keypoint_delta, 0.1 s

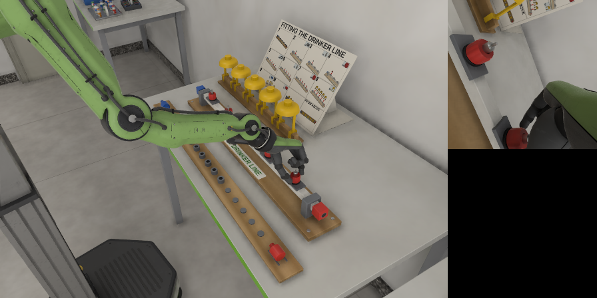R 150 688 714, 34 86 -39, 75 0 66, 19, tips 15 23 124, 15 71 125, 7 43 74, -10 40 66. Base. Camera 786, -4 63 77, 100 7 0

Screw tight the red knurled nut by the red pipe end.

R489506500524489496517490503t500500500i500499500m500500500r500500499 B500500500
